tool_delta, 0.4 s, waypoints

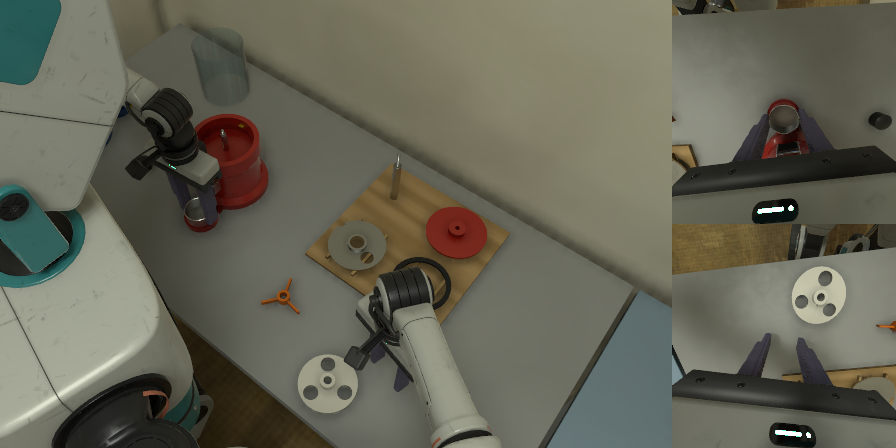R 83 949 358, 0 100 0, -60 0 80, 48. L -268 963 684, 0 100 -1, -84 1 54, 54. Base. Camera 996, 0 83 56, 100 0 0

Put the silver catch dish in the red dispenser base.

R500500500 L503507504499501501486 B500500500
